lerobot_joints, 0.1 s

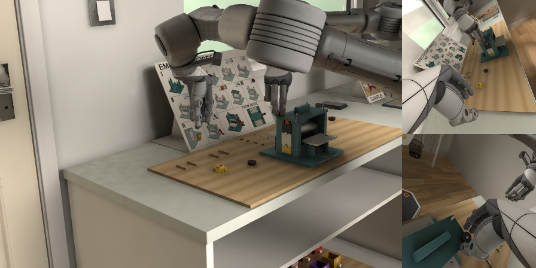R joints 94 36 -72 90 125 -66 -47, 585 73 914, 0 0 -100, -43 90 0, 28, tips 15 28 134, 25 72 135, 7 73 135, -11 43 71. L joints 101 97 -94 107 131 -57 -39, 568 403 957, 0 0 -100, -50 87 0, 29, tips 15 -28 134, 25 -74 135, 7 -74 135, -12 -74 131. Torso joints 555. Base. Camera -283 1229 1281, 69 -67 -29, -70 -71 -3
{"right_j1.pos": 94.2, "right_j2.pos": 36.0, "right_j3.pos": -72.1, "right_j4.pos": 90.1, "right_j5.pos": 125.3, "right_j6.pos": -65.7, "right_j7.pos": -47.2, "right_grip.pos": 27, "right_thumb_x.pos": 14.9, "right_thumb_y.pos": 28.2, "right_thumb_z.pos": 134.0, "right_index_x.pos": 25.2, "right_index_y.pos": 72.5, "right_index_z.pos": 135.1, "right_middle_x.pos": 7.0, "right_middle_y.pos": 73.1, "right_middle_z.pos": 134.8, "right_ring_x.pos": -10.5, "right_ring_y.pos": 43.2, "right_ring_z.pos": 70.8, "left_j1.pos": 100.7, "left_j2.pos": 96.8, "left_j3.pos": -93.9, "left_j4.pos": 107.5, "left_j5.pos": 131.2, "left_j6.pos": -56.6, "left_j7.pos": -39.1, "left_grip.pos": 28, "left_thumb_x.pos": 14.9, "left_thumb_y.pos": -28.0, "left_thumb_z.pos": 134.0, "left_index_x.pos": 24.6, "left_index_y.pos": -73.5, "left_index_z.pos": 134.9, "left_middle_x.pos": 6.9, "left_middle_y.pos": -73.8, "left_middle_z.pos": 135.1, "left_ring_x.pos": -11.8, "left_ring_y.pos": -73.9, "left_ring_z.pos": 131.1, "t1.pos": 555.5, "forward.pos": 0.0, "left.pos": 0.0, "turn_left.pos": 0.0}

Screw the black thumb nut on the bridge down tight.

{"right_j1.pos": 93.8, "right_j2.pos": 35.0, "right_j3.pos": -71.3, "right_j4.pos": 88.2, "right_j5.pos": 126.1, "right_j6.pos": -68.4, "right_j7.pos": -50.1, "right_grip.pos": 27, "right_thumb_x.pos": 14.5, "right_thumb_y.pos": 29.0, "right_thumb_z.pos": 134.0, "right_index_x.pos": 25.2, "right_index_y.pos": 72.5, "right_index_z.pos": 135.1, "right_middle_x.pos": 6.9, "right_middle_y.pos": 72.3, "right_middle_z.pos": 134.7, "right_ring_x.pos": -10.5, "right_ring_y.pos": 43.2, "right_ring_z.pos": 70.9, "left_j1.pos": 100.7, "left_j2.pos": 96.7, "left_j3.pos": -93.9, "left_j4.pos": 107.5, "left_j5.pos": 131.1, "left_j6.pos": -56.6, "left_j7.pos": -39.0, "left_grip.pos": 28, "left_thumb_x.pos": 14.9, "left_thumb_y.pos": -28.8, "left_thumb_z.pos": 133.6, "left_index_x.pos": 24.6, "left_index_y.pos": -74.1, "left_index_z.pos": 135.0, "left_middle_x.pos": 6.9, "left_middle_y.pos": -74.5, "left_middle_z.pos": 135.1, "left_ring_x.pos": -11.8, "left_ring_y.pos": -73.9, "left_ring_z.pos": 131.1, "t1.pos": 555.5, "forward.pos": 0.0, "left.pos": 0.0, "turn_left.pos": 0.0}
